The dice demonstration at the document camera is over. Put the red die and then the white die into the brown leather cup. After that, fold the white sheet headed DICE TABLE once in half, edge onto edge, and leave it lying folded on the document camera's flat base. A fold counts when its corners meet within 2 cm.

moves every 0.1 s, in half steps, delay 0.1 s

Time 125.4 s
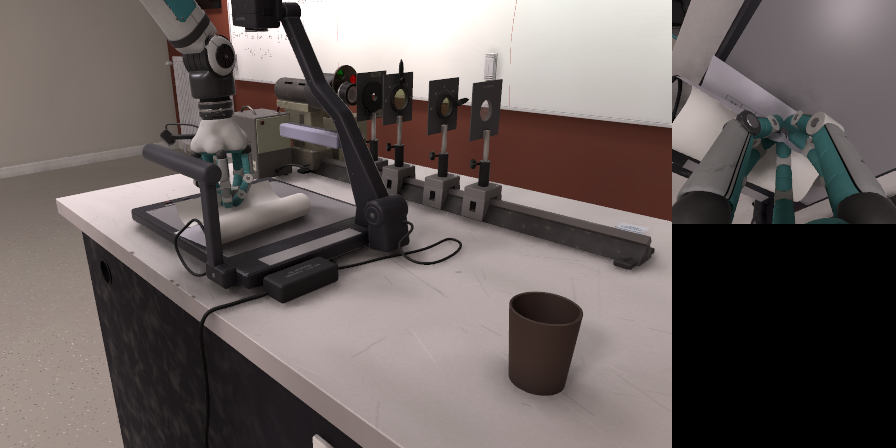C521 R452579488502600497587499550013t500486647i513496646m508512647r491511647l487496646e407444434

R501512496519500521500
R501514496519500518500
R501516496515500516500
R500514497511500513500
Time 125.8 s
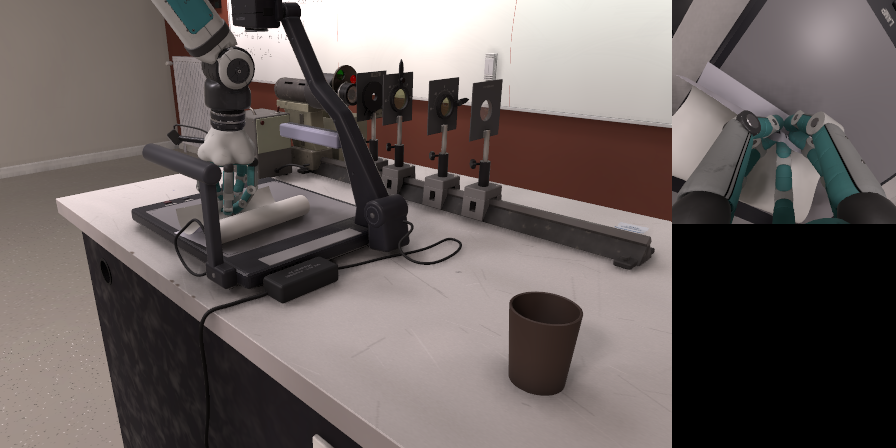C521 R452583488488599511586505550013t500486647i513496646m508512647r491511647l487496646e412446431

R500510497509500509500
R500504497506500505500
hold
hold
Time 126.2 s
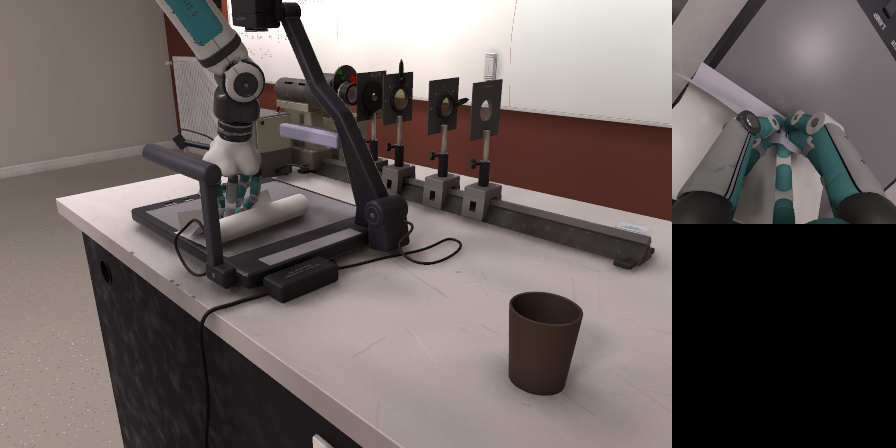C521 R453585488481597517586508551012t500486647i513496646m508511647r492511646l487495646e416448430

Rm500500499l499501501
R497500498502500501500t500501499
R496500495512500501500r499501500l498501501
R499502492520502500500t500499499i502499500m501501500r499503500l497500501
